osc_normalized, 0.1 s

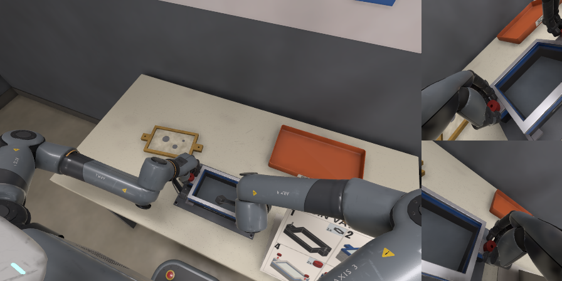R 442 -173 941, 0 0 -100, 98 -18 0, 21, tips 16 27 124, 25 65 125, 6 65 125, -13 41 67. L 445 61 940, 0 0 -100, -98 19 0, 21, tips 17 -26 124, 25 -64 125, 6 -64 125, -13 -40 66. Base. Camera 156 -163 1699, 50 24 -83, 39 -92 -3

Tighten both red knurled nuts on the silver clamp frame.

[0.000, -0.004, 0.001, 0.002, -0.001, -0.320, 0.87, 0.005, 0.031, -0.008, -0.001, -0.015, -0.003, 0.000, -0.009, -0.004, 0.000, 0.000, 0.000, -0.005, 0.000, -0.001, 0.005, 0.005, -0.326, 0.86, 0.003, -0.026, -0.008, 0.000, 0.000, 0.000, 0.000, 0.007, -0.005, 0.000, 0.000, 0.000, 0.000, 0.000, 0.000]
